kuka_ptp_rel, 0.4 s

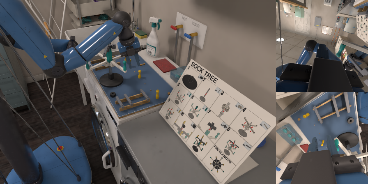R joints -3 13 107 0 -106 108, 544 -191 1056, 24 2 -97, -94 26 -22, 30. L joints -1 -14 89 88 -99 75, 291 -7 1018, -17 -98 0, 98 -17 0, 0. Torso joints 830. Base. Camera 174 -983 1570, 35 71 -62, 90 -44 0

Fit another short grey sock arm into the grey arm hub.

R: PTP_REL {A1 0.55, A2 6.93, A3 -25.20, A4 -9.96, A5 8.65, A6 -11.09}
